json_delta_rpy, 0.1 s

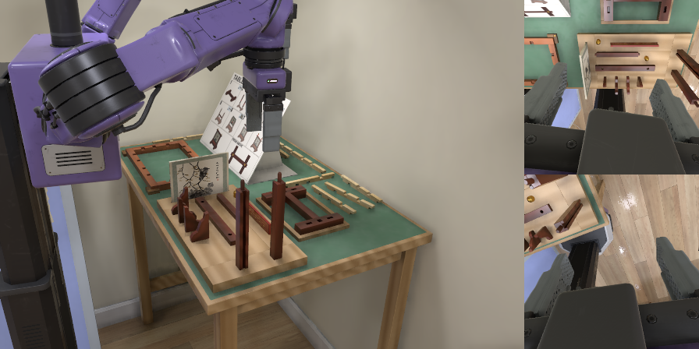R 374 -310 364, 0 0 -100, 0 -100 0, 94. L 534 98 432, 0 0 -100, 0 -100 0, 94. Base. Camera 140 -1060 653, 27 86 -43, 96 -29 3

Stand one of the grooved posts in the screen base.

{"left": {"position": {"x": -0.2, "y": 0.2, "z": -0.3}}}
